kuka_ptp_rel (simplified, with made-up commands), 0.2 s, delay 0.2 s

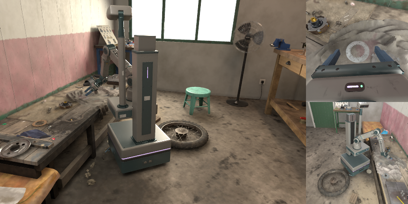R joints -27 49 -9 107 98 52 32, 532 348 55, 6 79 -61, 100 -8 0, 110. Torso joints 144. Base. Camera -1602 586 750, 85 -39 -35, -40 -91 3

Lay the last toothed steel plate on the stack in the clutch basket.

PTP_REL {A1 -1.73, A2 1.76, A3 -0.37, A4 -1.43, A5 2.30, A6 -0.44, A7 -0.17}
